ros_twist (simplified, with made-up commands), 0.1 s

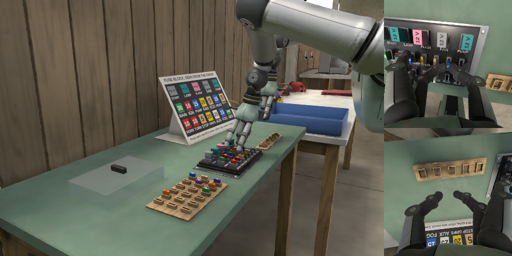R 416 -270 101, 2 12 -99, 18 98 12, 20, tips 0 -20 145, 23 96 135, 0 18 146, -23 103 129. L 469 -38 49, 18 10 -98, -15 -98 -12, 0, tips 0 9 144, 23 -78 145, 0 -7 146, -23 -78 145. Base. Camera 262 951 373, 36 -90 -26, -93 -37 -1

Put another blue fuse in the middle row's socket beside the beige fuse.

right_twist: {linear: {x: 0.000, y: 0.000, z: 0.000}, angular: {x: 0.00, y: 0.00, z: 0.00}}
right_gripper: {position: 0.020}
right_thumb: {thumb_x: 0.000, thumb_y: 0.000, thumb_z: 0.000}
right_index: {index_x: 0.000, index_y: 0.000, index_z: 0.000}
right_middle: {middle_x: 0.000, middle_y: 0.000, middle_z: 0.000}
right_ring: {ring_x: 0.000, ring_y: 0.000, ring_z: 0.000}
left_twist: {linear: {x: 0.004, y: -0.006, z: -0.003}, angular: {x: 0.00, y: 0.28, z: 0.01}}
left_gripper: {position: 0.000}
left_thumb: {thumb_x: 0.000, thumb_y: 0.000, thumb_z: 0.000}
left_index: {index_x: 0.000, index_y: 0.000, index_z: 0.000}
left_middle: {middle_x: 0.000, middle_y: 0.000, middle_z: 0.000}
left_ring: {ring_x: 0.000, ring_y: 0.000, ring_z: 0.000}
cmd_vel: {linear: {x: 0.000, y: 0.000}, angular: {z: 0.00}}
